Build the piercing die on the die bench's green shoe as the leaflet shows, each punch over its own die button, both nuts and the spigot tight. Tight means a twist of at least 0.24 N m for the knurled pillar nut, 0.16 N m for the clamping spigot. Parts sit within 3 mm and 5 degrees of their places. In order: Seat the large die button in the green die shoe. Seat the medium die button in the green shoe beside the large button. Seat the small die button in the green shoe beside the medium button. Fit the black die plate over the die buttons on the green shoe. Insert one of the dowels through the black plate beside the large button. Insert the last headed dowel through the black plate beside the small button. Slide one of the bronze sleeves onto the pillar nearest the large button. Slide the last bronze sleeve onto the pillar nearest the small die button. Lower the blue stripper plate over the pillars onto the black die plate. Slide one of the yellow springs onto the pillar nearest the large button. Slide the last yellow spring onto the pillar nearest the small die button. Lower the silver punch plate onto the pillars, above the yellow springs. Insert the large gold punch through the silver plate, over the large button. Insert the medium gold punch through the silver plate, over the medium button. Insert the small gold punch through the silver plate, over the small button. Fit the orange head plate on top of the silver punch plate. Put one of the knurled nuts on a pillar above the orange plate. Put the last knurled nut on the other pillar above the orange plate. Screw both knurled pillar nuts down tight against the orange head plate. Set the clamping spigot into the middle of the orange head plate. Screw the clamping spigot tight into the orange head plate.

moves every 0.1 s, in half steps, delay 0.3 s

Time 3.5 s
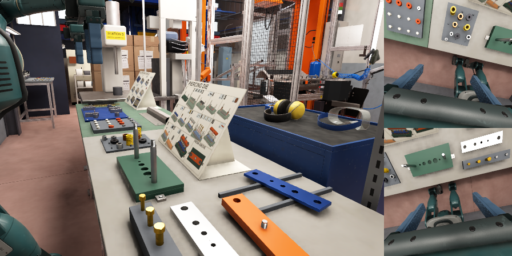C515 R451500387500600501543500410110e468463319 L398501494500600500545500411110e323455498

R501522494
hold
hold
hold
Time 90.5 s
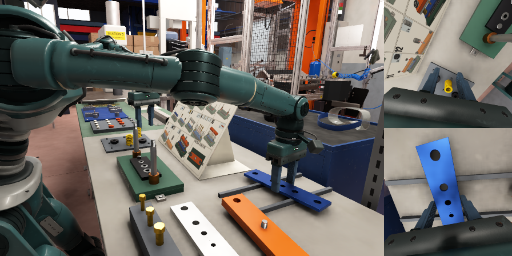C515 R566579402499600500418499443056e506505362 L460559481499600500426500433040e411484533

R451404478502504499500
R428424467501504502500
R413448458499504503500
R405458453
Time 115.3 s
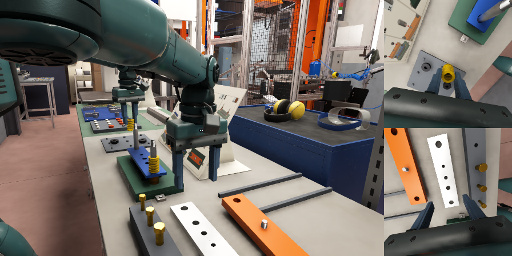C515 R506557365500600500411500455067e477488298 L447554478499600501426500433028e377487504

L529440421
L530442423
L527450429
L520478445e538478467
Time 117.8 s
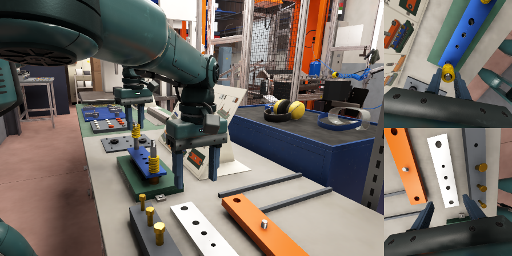C515 R506557365500600500411500455067e477488298 L459554447500600501426500433028e401483491

L500518500
L500508500
hold
hold
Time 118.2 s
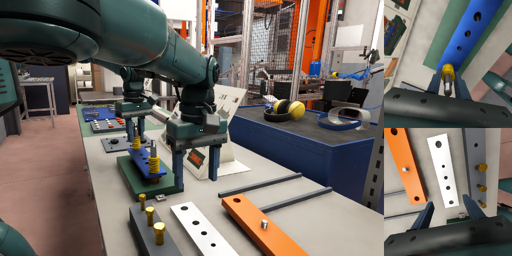C515 R506557365500600500411500455067e477488298 L459563447500600501425500433028e402488491

R501502497500516500503 L500502500500500500512
R501504494500538500500
R504506491500564500500
R505508490500582500500
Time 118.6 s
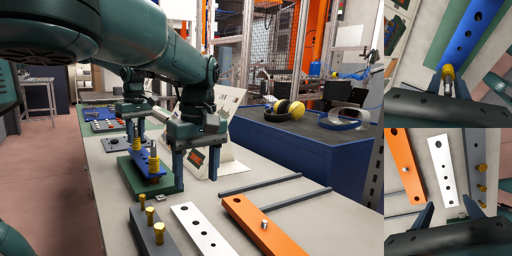C515 R506557365500600500410500456067e477488298 L459563447500600501426500433028e402489491

R507510489500592500500
R504510488500594500500e498496497 L500498500
R504510488500598500500e497494495 L500484500
R504510488500598500500e497498495 L499466503
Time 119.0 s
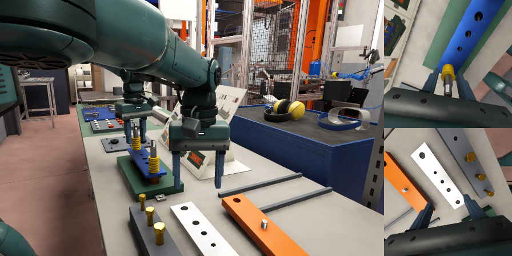C515 R507559363500600500400500503070e476488297 L459563447500600501426500433040e402489491

R506510487500596500500e497500495 L499440506
R506510487500596500500 L497420514
R507510489500594500500 L490420537
R505510490500594500500 L481434561e452472525
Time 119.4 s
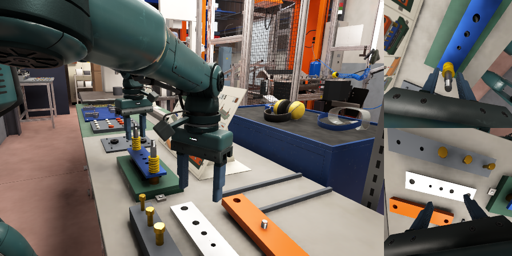C515 R508561361499600500426499567070e476488296 L459559447500600501426500433040e401487492

R505510490500594500500 L474458584e440484532
R504510488500592500500 L472478595e437498534
R503510489500588500500 L471492601e436508533
R503508493500582500500 L473496597e441508527
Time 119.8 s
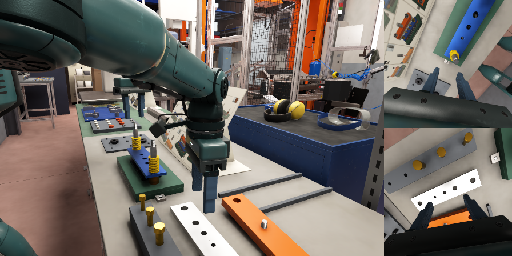C515 R509563358499600500485500599070e475488295 L456543456500600500426500433040e394481495

R504510495500578500500 L475508586
R504510495500576500500 L479520569
R502512496500578500500 L488532541
R501514497500578500500 L496532517
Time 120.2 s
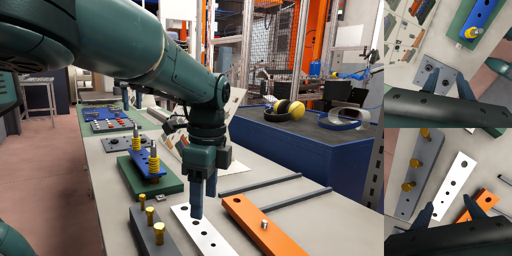C515 R510565356499600501546500589070e475489294 L450542477500600500426500433040e381481502

R501518497500560500500 L499520503
R502520499500536500500e503502505
R500512500500516500500e504494510
Re501498502
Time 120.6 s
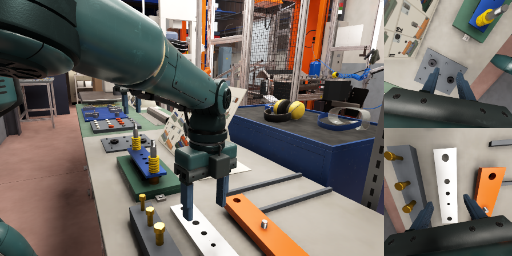C515 R510568356499600501585500552070e475490294 L447547484499600500426500433040e376485504

L500500500
R500500500
hold
hold
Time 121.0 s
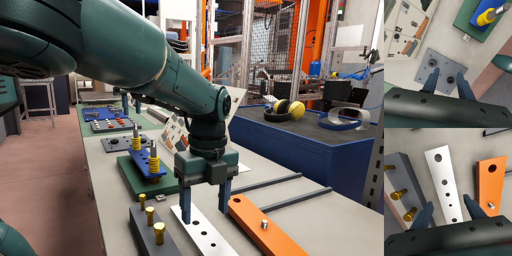C515 R510570356499600501591500542070e475490295 L447548484500600500426500433040e376485504

hold
R501500502
hold
hold
hold
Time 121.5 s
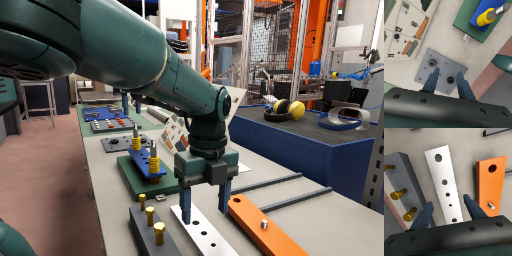C515 R510570356499600501590500543070e475490295 L447548484500600501426500433040e376485504

R500512500
R500526500
R499542498
R497548499
R497544499
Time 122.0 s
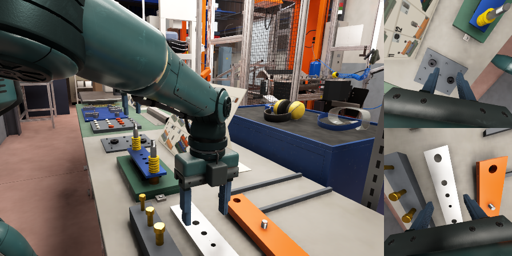C515 R510571356499600501590500543070e476490295 L447548484500600501426500433040e376485504

R500532500
R500518500
R500506500
hold
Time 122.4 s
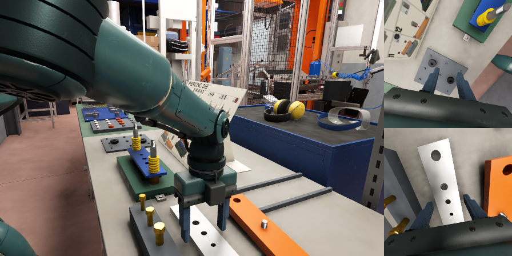C515 R510580356499600501591500543070e477494297 L447548484500600501426500433040e376485504

R500498500500500500472
R500500500
hold
hold
hold
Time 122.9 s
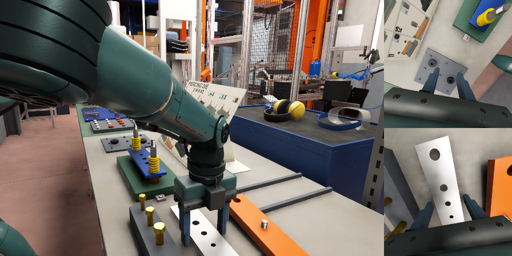C515 R510582356499600500590500543069e477495297 L447548484500600501426500433040e376485504

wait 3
R500484500500498500500
R500464500500492500500
R500436504500470500500
R499420506500448500500e492468491
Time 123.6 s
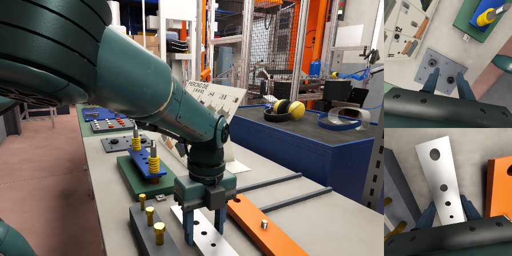C515 R510582356499600501591500543056e477495297 L447548484500600501426500433040e376485504

R496416509500438500500e492464495
R490424514500436500500
R486430523500436500500
R483434529500436500500
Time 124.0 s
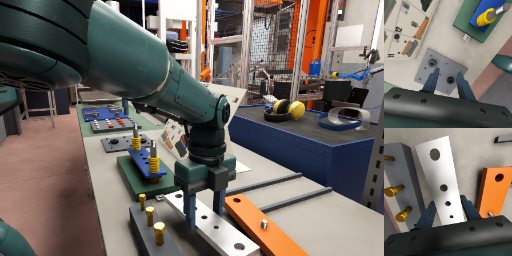C515 R510571356499600500580500560056e476491295 L447548484499600501426500433040e376485504

R478442537500436500500
R472450543500436500500
R468456551500436500500
R466462559500436500500
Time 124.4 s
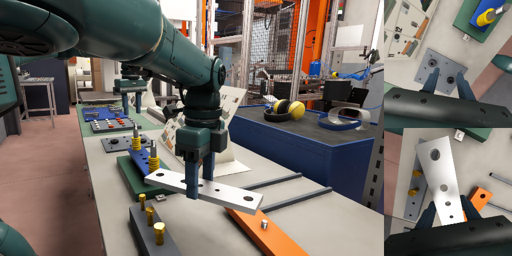C515 R507556360499600500544500590056e475485295 L447548484500600501426500433040e376485504

R462468564500436500500e512476546
R458472568500436500500
R455474572500436500500
R455476572500436500500
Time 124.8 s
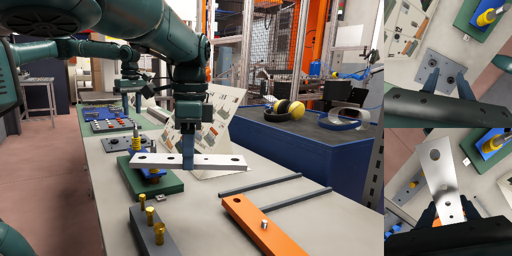C515 R501547370499600500498500600056e476482301 L447548484500600501426500433040e376485504

R455474572501436502500
R457474571501436502500
R456474570500436500500
R455474572502436499500
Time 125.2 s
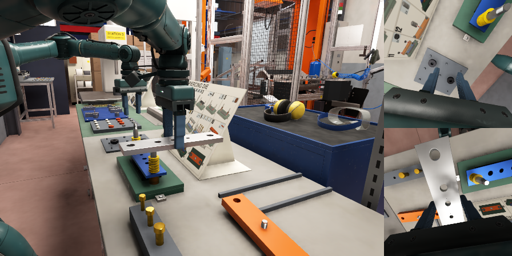C515 R492542385500600499452501588056e479478313 L447548484499600501426500433040e376485504

R455474572502436499500
R455474572500436500500e495490569
R456476570500436500500e491488569
R458478568501436502500e490492567
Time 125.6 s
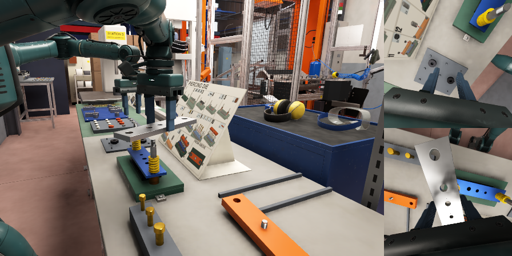C515 R483537400500600499418500557056e480476326 L447548484499600501426500433040e376485504

R462490561501436502500
R469506549500438500500
R477530538502436499500
R484544527502438499500
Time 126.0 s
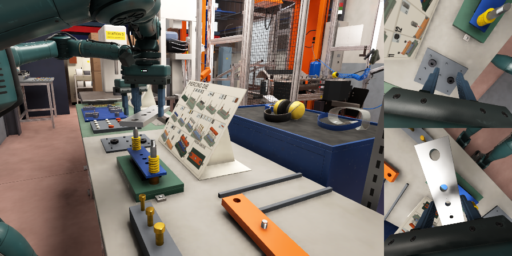C515 R474532414499600499401500513056e479475341 L447548484499600501426500433040e376485504

R493546511500456500500
R497538502500474500500
R500522500
hold
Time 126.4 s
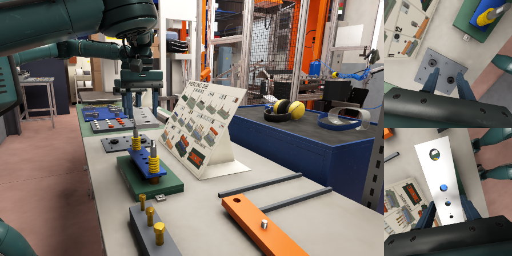C515 R469538423500600499406500467056e478479349 L447548484500600501426500433040e376485504

hold
R499496498
R499498498
R499506498501500502500
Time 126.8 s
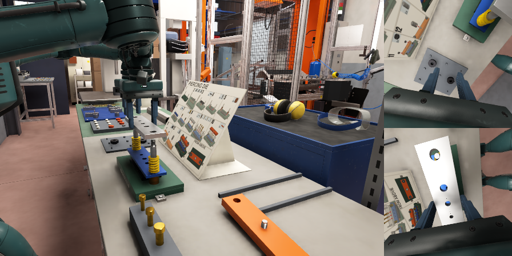C515 R469543423500600500410500457056e479482350 L447548484500600501426500433040e376485504

R500514500
R500520500
R500522500
R500522500
R500522500
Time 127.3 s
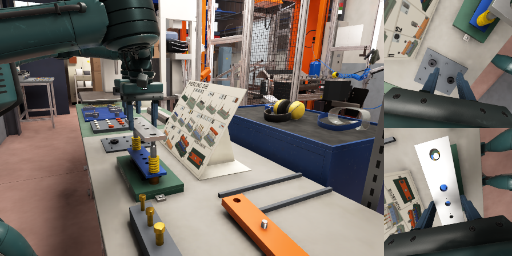C515 R469545423499600500410499457056e479483350 L447548484500600501426500433040e376485504

R498522501
R498524501
R500524500
R501524497
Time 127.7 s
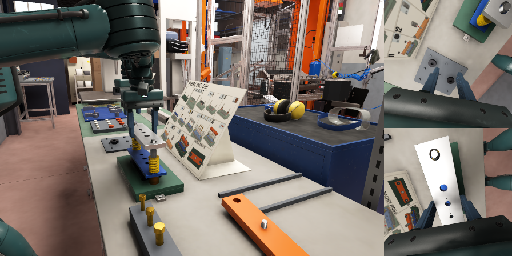C515 R469551423499600500410499457056e480486350 L447548484500600501426500433040e376485504

R499518498
R500512500
hold
hold
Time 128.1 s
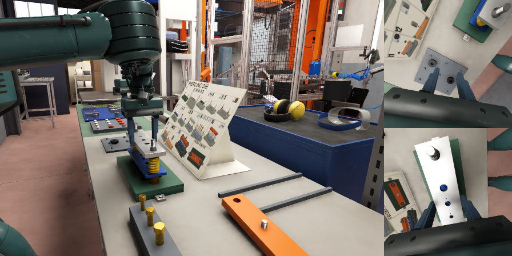C515 R469556423499600500410499457056e480489351 L447548484500600501426500433040e376485504

hold
R500500500502500499511
hold
hold
hold
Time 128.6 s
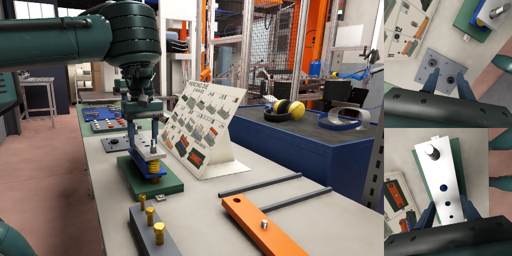C515 R469557423499600500410499457056e480490351 L447548484500600501426500433040e376485504

R500498500
R499484498498500501500
R498470497498500501467
R496458486
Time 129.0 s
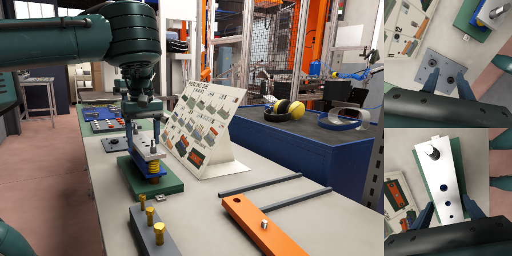C515 R469557423500600501410500457067e480489351 L447548484500600501426500433040e376485504

R491460466
R483474435
R478494410
R475502395
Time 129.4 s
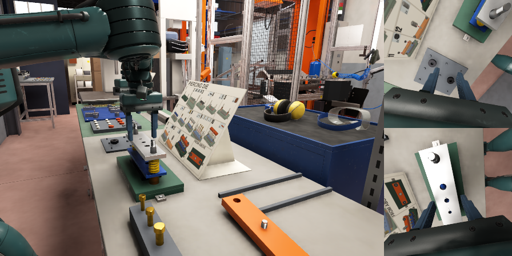C515 R468551421499600500410499457054e480487349 L447548484500600500426500433040e376485504

R474504389
R478506389
R490506389
R506506388e480504383
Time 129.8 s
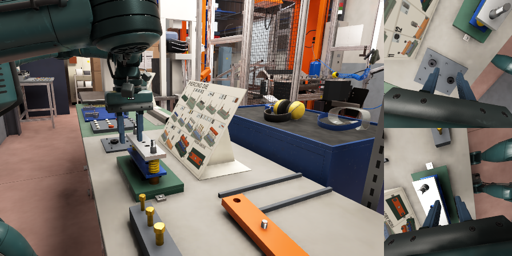C515 R464549402500600500410500457034e482484333 L447548484500600500426500433040e376485504

R520504389
R536504395
R549504401
R564506409
